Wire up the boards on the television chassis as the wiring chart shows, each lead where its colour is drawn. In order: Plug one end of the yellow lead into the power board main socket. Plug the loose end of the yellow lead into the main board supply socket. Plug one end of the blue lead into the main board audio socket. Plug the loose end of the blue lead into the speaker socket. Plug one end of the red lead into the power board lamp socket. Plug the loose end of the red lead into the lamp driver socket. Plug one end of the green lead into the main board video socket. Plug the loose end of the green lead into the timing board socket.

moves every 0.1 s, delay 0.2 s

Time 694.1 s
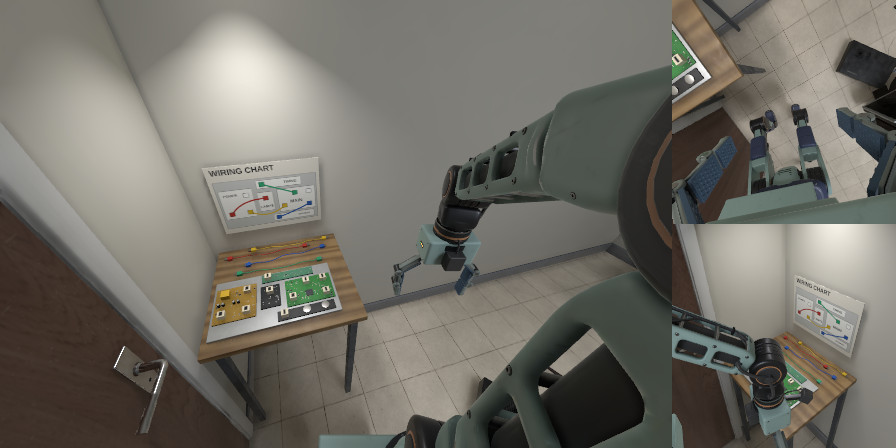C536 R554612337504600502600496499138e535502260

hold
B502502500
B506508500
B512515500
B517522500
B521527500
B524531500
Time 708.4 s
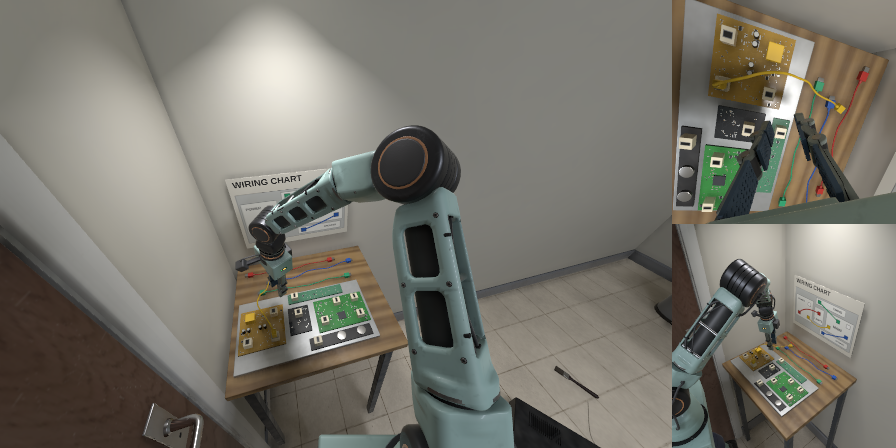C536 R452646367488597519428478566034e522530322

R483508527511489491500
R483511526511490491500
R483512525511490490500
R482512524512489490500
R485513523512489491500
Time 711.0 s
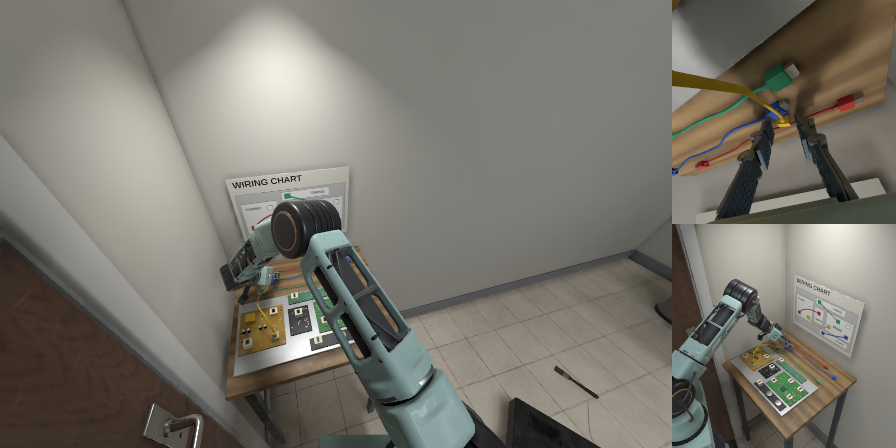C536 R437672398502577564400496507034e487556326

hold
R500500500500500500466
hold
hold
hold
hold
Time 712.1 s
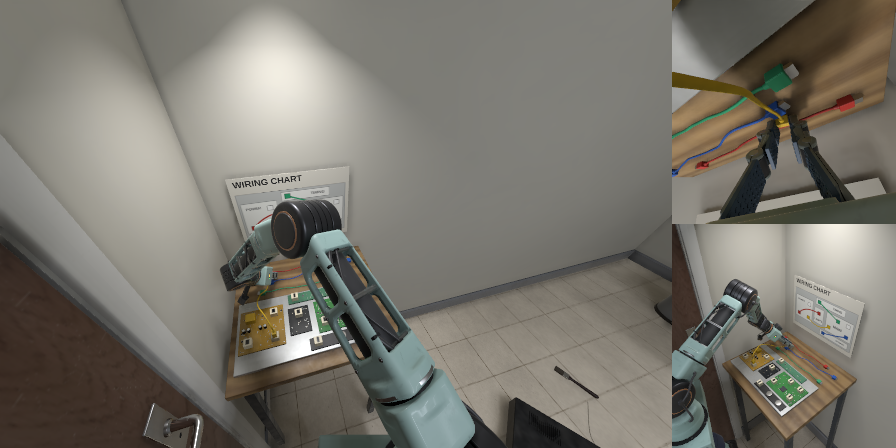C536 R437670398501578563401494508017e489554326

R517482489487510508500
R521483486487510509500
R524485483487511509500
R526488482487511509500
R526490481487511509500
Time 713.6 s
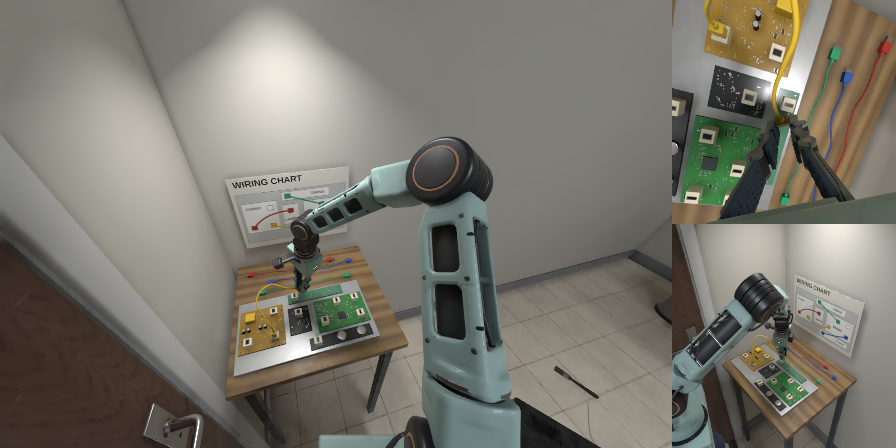C536 R473654369476597507433478571017e547533325

R525503479488511509500
R525504480488511509500
R524504480488510510500
R521505482488510510500
R517507486488510509500
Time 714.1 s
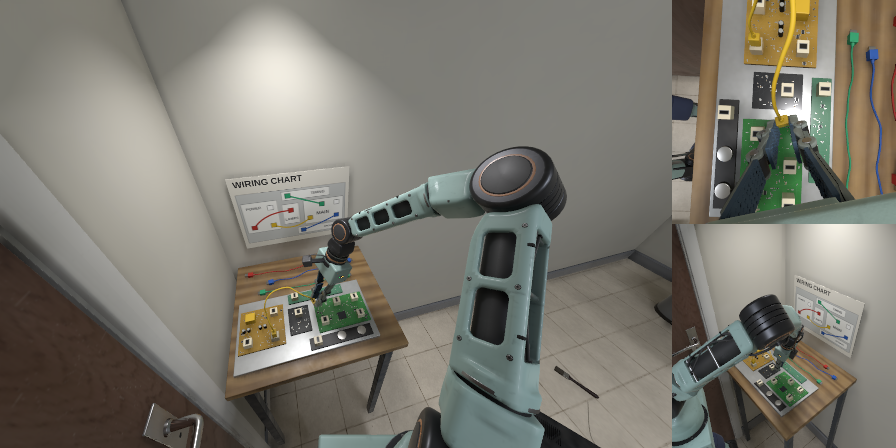C536 R487654358460591493453486587017e570538320

R513507490489509508500
R508506495491508507500
R503504498494505505500
hold
R500500499
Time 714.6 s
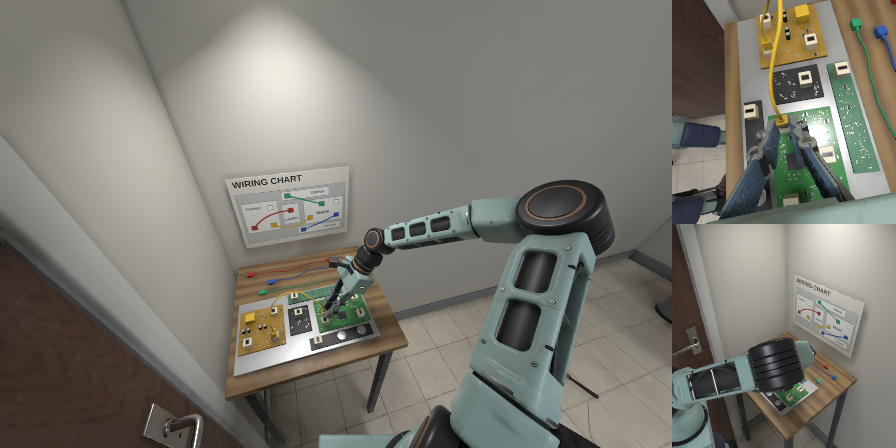C536 R494657352444581484471498596017e585549319

hold
hold
hold
R498503499501504498500
R497505497502507497500
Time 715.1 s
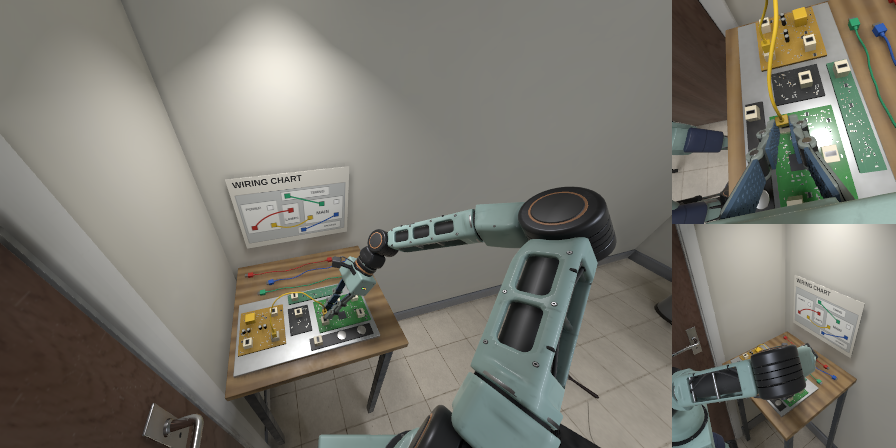C536 R494657352443581484471499596017e585549318

R498505497501505498500
R500505499
R501504501
R502502501
R503502501
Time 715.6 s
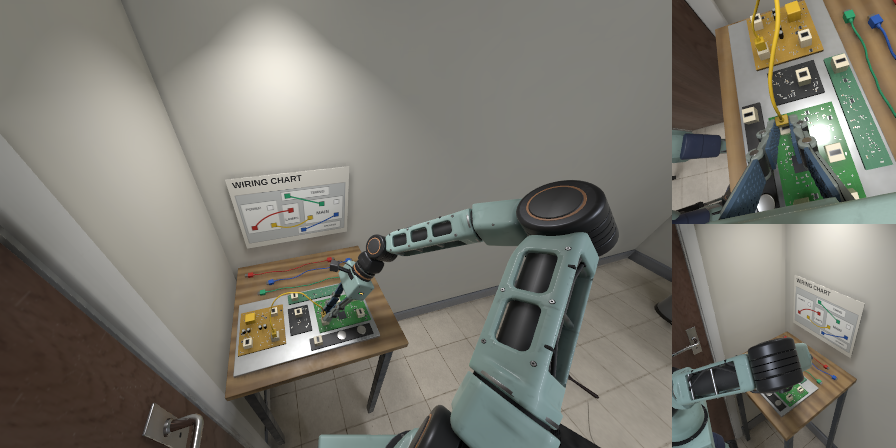C536 R493660351444582489477498597017e583547318

R503501500
R502501500
R500501500
R500505500
R499509500
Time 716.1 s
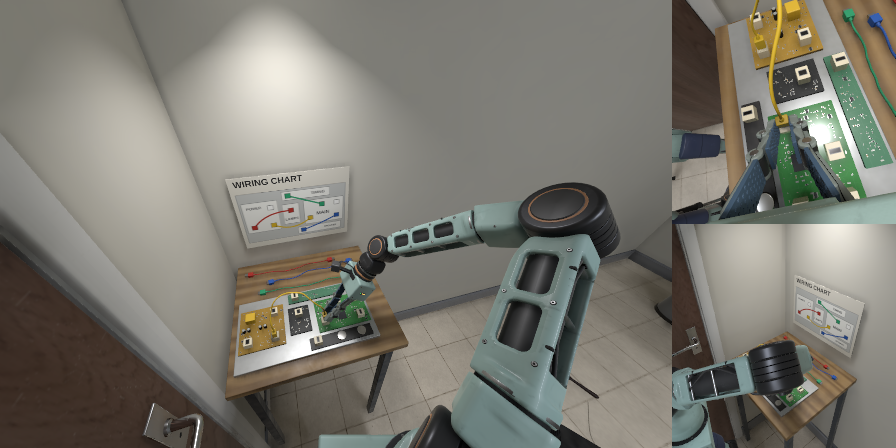C536 R494660351444582489477498597017e584547318

R499513500
R498514499
R498511499
R498510499
R498506499
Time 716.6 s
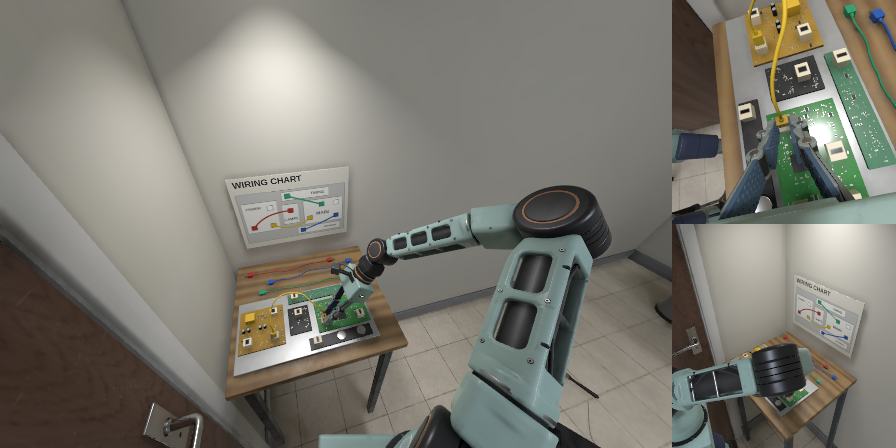C536 R493663352444582489478498597017e583549320

R499502499
R499501499
hold
hold
R499501500500499499517
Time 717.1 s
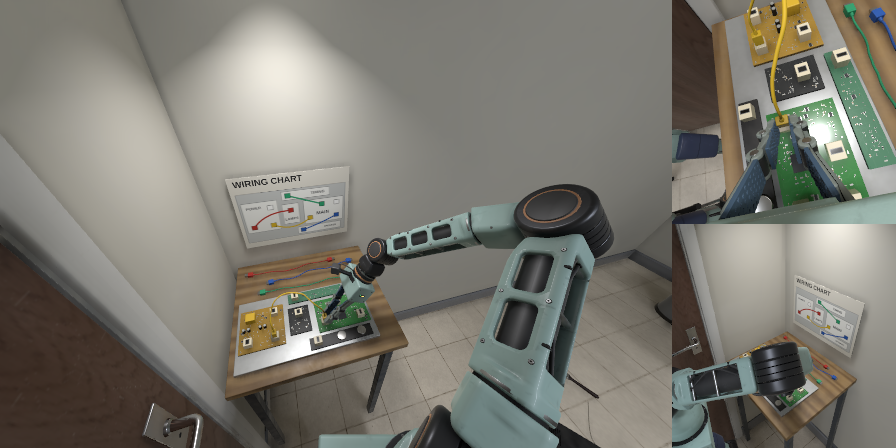C536 R494662351444582489478498597017e583548319

hold
R499501500500500500500
R499501500
hold
hold
R502494500
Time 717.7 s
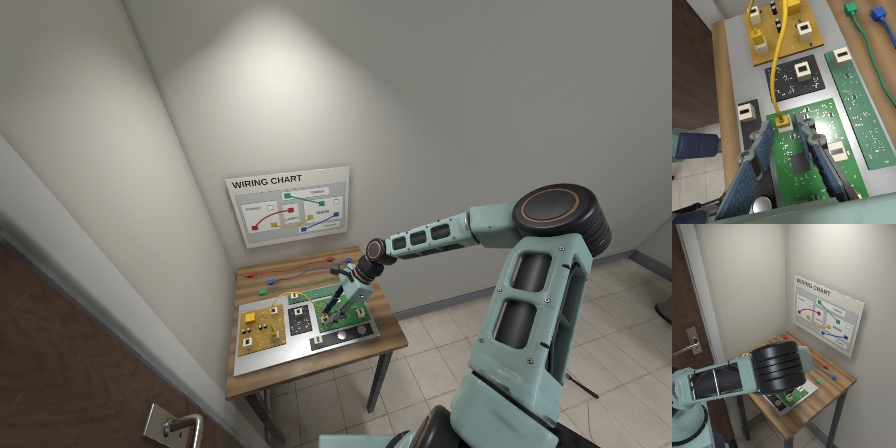C536 R494663351445582489477498597034e583548319

R506485501
R508477504
R509473508499498501500
R502476520498497503500
R490485535496496505500
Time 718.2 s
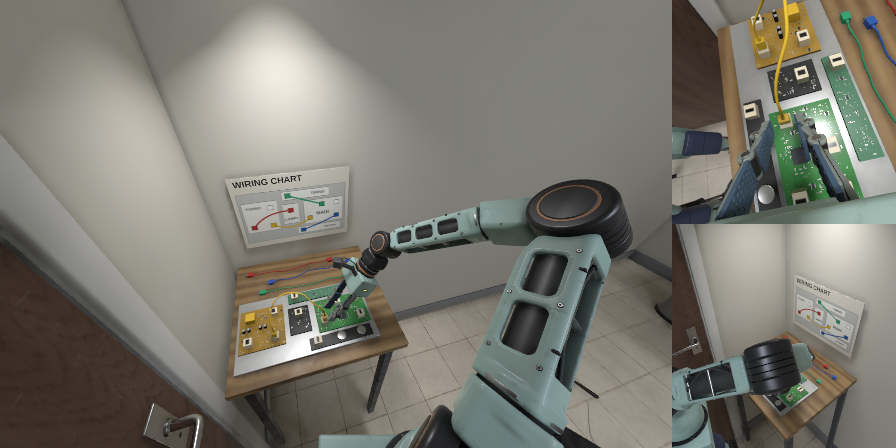C536 R497654353444582488476498597034e585544315

R479495542496496506500
R471502542497497506500
R466506536498497506500
R461509531498498506500
R457511528498498506500
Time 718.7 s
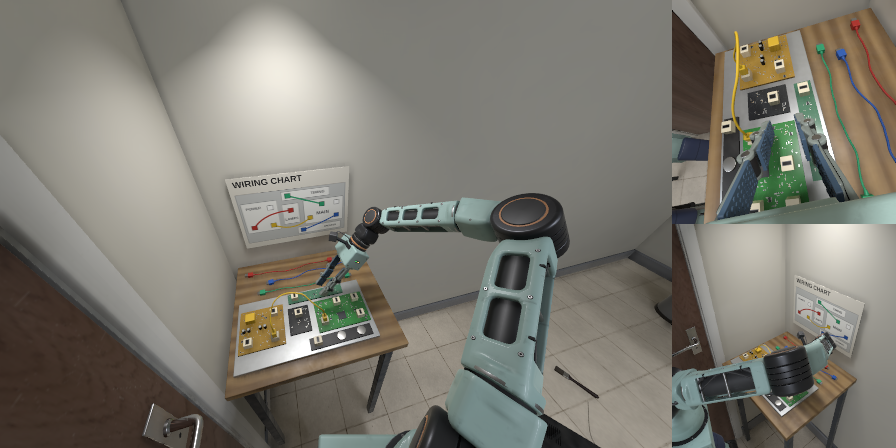C536 R485650373437575479469501595034e578560330

R456510524499499506500
R456510521499499507500
R456509521499499507500
R454511522500500507500
R455513522500500507500
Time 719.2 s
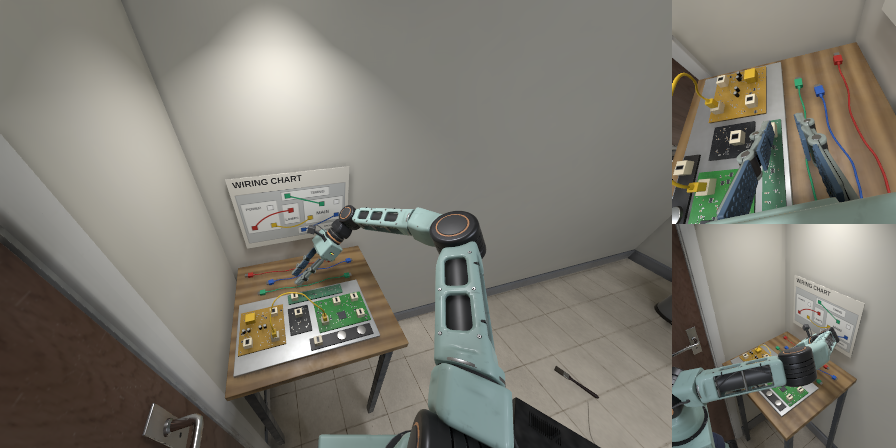C536 R461656387430566473465502594034e559579344

R460515520499500508500
R469518516499500507500
R481514509500501505500
R492506504501501503500
hold
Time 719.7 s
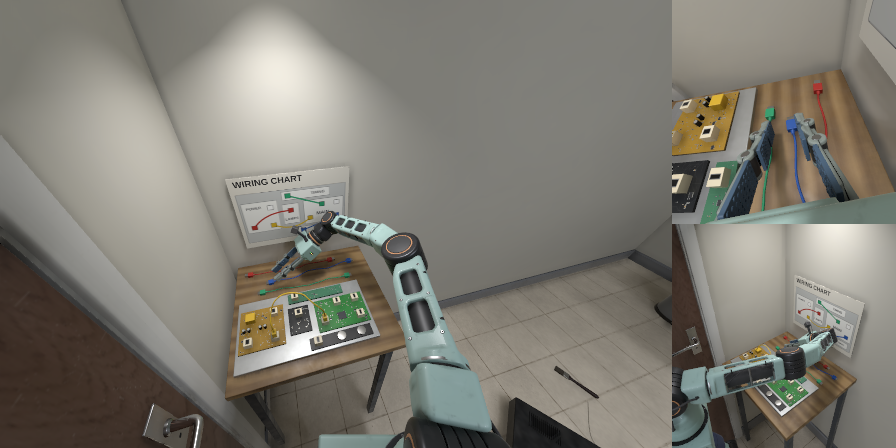C536 R443664395423556470464500593034e539597348

hold
hold
R496508499500502500500
R493515498500503500500
R492517497500503500500
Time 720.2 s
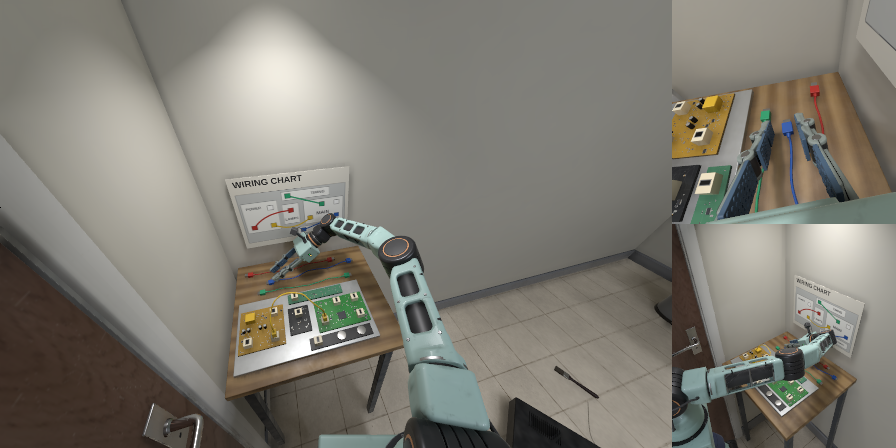C536 R442665396422556472466498594034e539597348

R493515498
R497509499500501500500
hold
R500500500
hold
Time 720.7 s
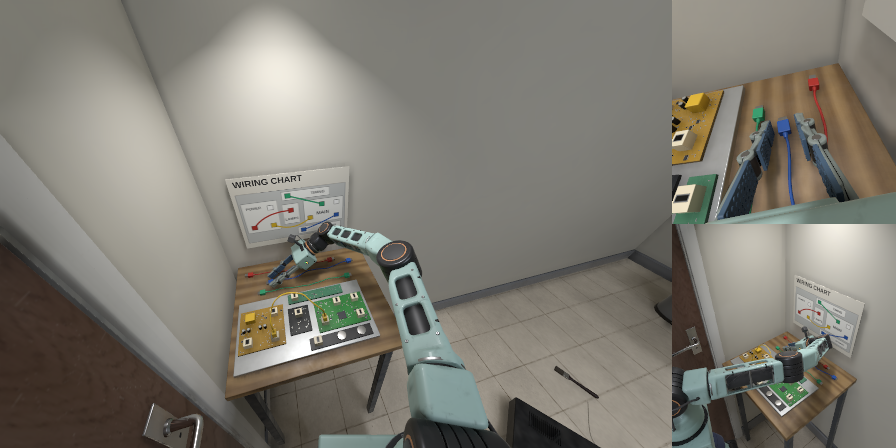C536 R439671395421556475468499595034e539601348

R500500500500500500466
hold
hold
hold
hold
hold
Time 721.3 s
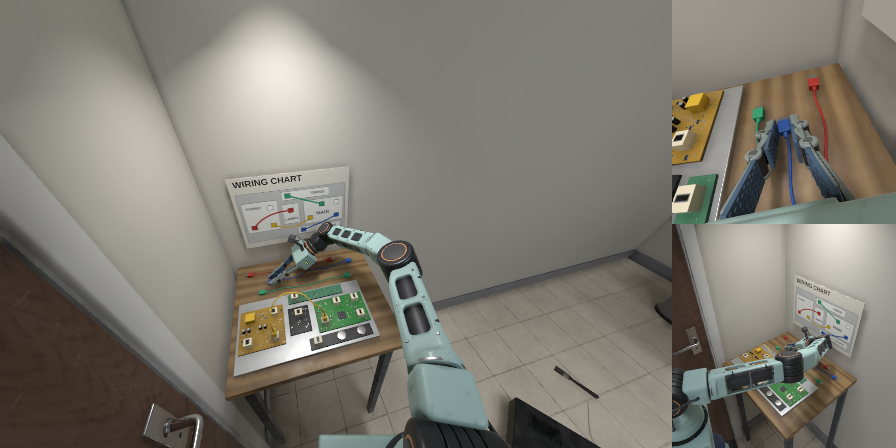C536 R439671395421556475469499595017e539601348

R500499500500500499500
R501494498502500496500
R502487495503500492500
R508480489504501487500
R514476483505500483500e512443495
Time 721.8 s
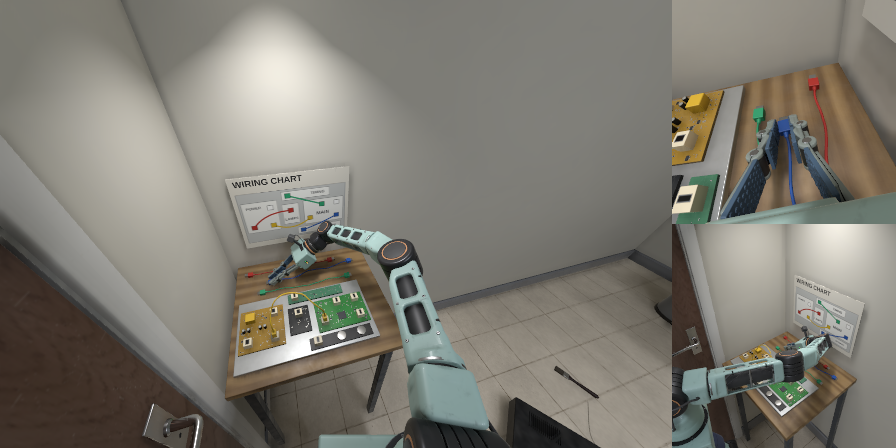C536 R439669394423559476469498595017e540594348

R520477477506500482500
R524478474505500482500
R527480474505500482500
R529482476505500482500
R530483477504500482500
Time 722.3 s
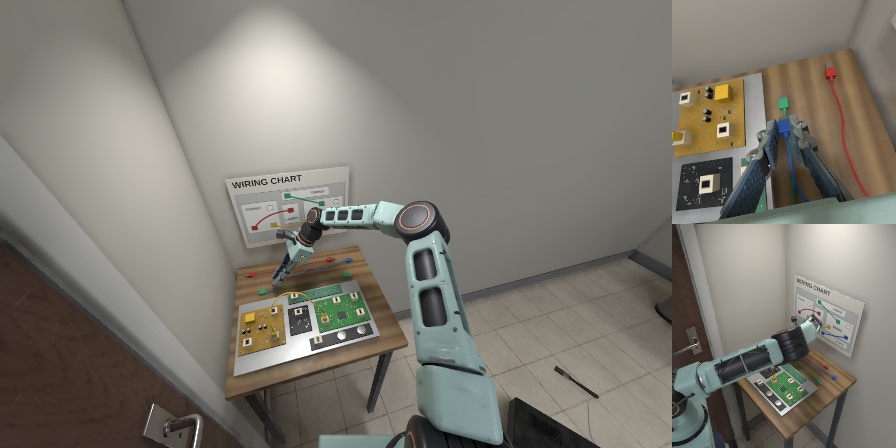C536 R449658383445582485470498595017e545560342

R532483478504501482500
R534486481505501482500
R536489484505500482500
R537492486504500482500
R538495487505501481500
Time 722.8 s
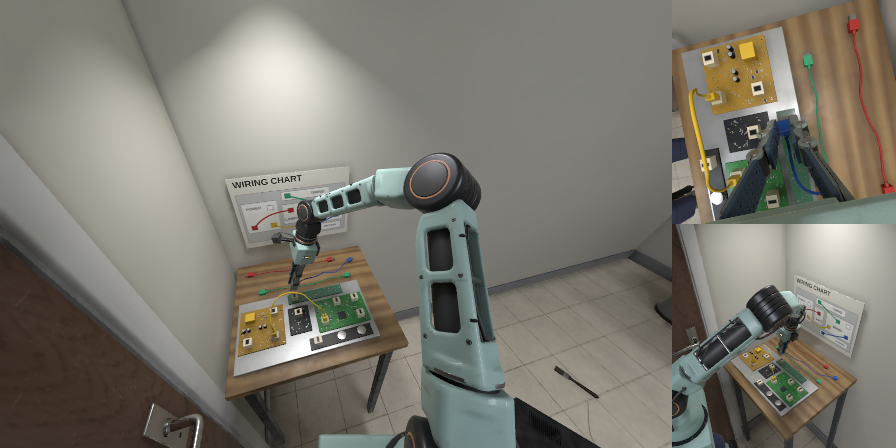C536 R467649371474597495471497596017e540535328

R539498488505501481500
R540501489505501481500
R542503489505501482500
R542505488505500482500
R543508488505500482500
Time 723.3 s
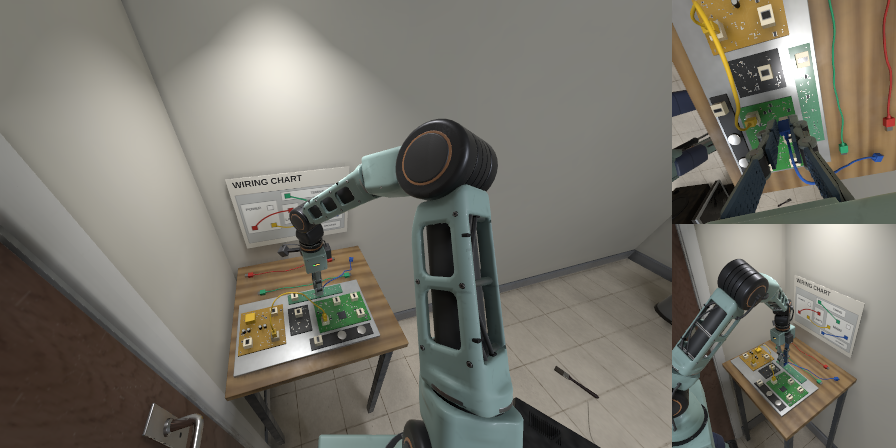C536 R489648364508600505472497596017e531523316

R543511488506501481500
R539514488506501481500e482504503
R532514489505501482500
R521514493505500485500
R508511496504500489500
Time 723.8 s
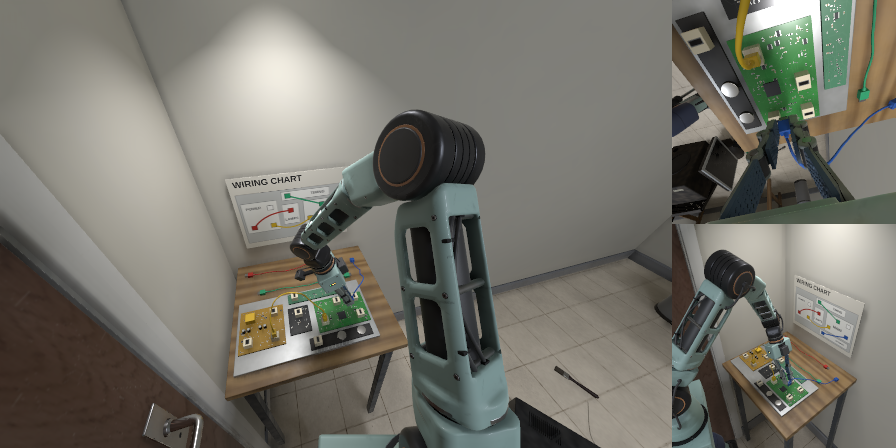C536 R512654358541590515473496596017e522523316

R502506498502500494500
hold
R500501499
hold
hold
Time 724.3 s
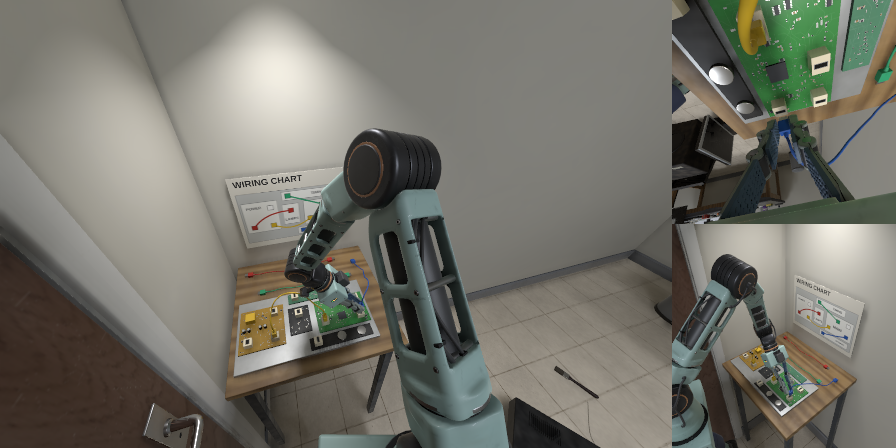C536 R516658356552583519472495596017e517527318

R500500500
hold
hold
hold
R499504499500500499500
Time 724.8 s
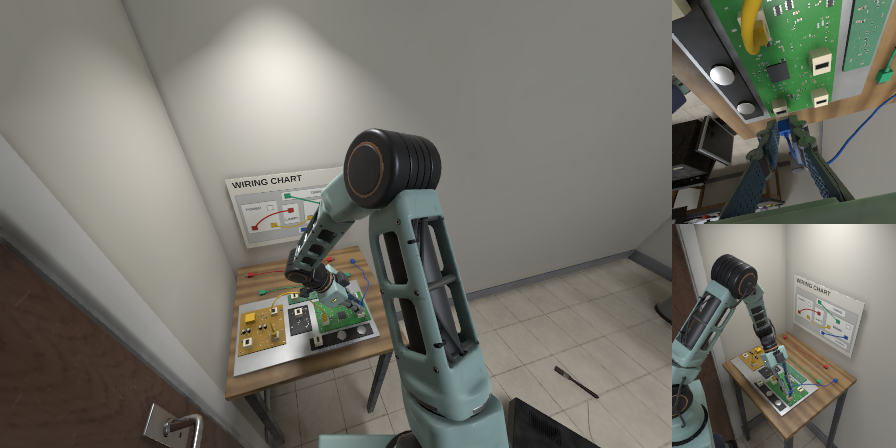C536 R516658356552583519472495596017e517527318

R498508499500500498500
R499511499
R500512500
R501513500
R502515501
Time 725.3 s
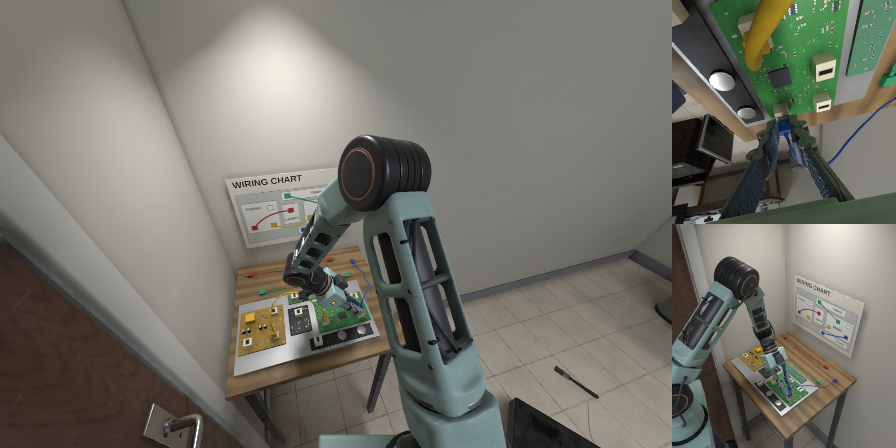C536 R516662356554582519472496596017e514530321

R502512501499500501500
R502511500
R500507500
R499503499
R499502499
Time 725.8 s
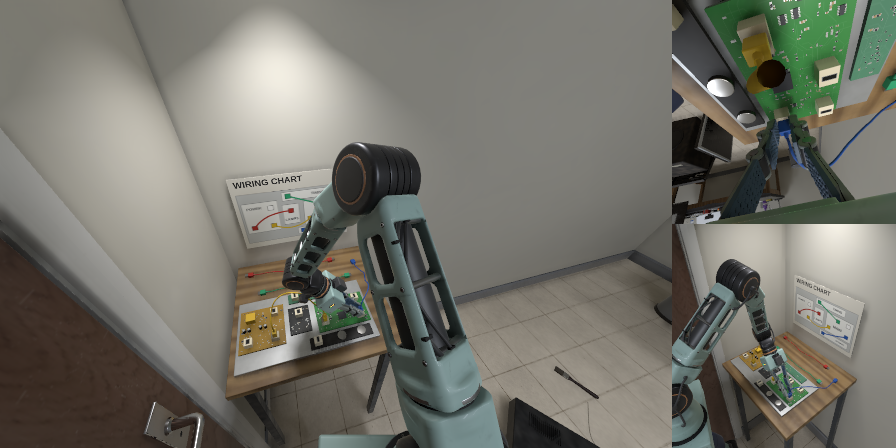C536 R516663356555581520472496596017e513531322

hold
hold
hold
R499502499499500501517
hold
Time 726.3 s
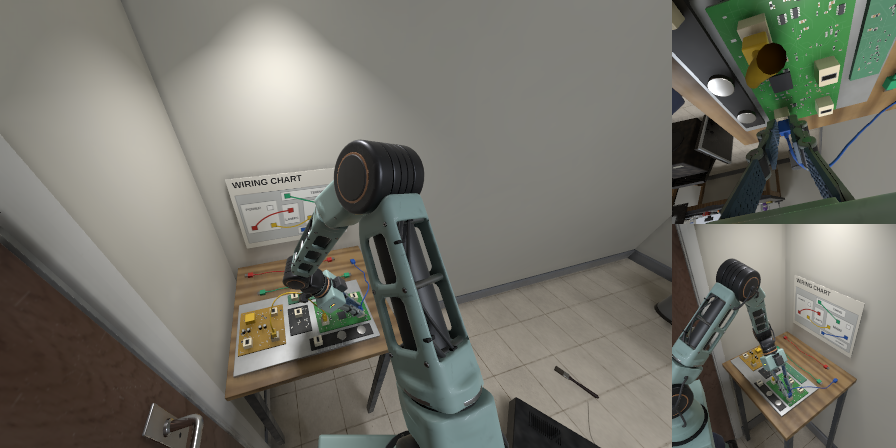C536 R516663356554582519472496596017e513531321

hold
hold
hold
hold
R498494500
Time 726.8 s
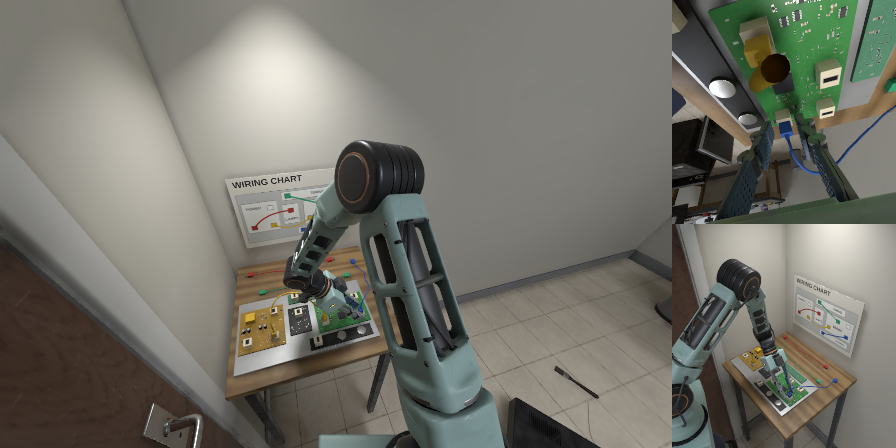C536 R515664356554582519472497596034e514531321

R494484498
R491477497501501501500
R490475498501504503500
R492477502502507506500
R492482508503511510500
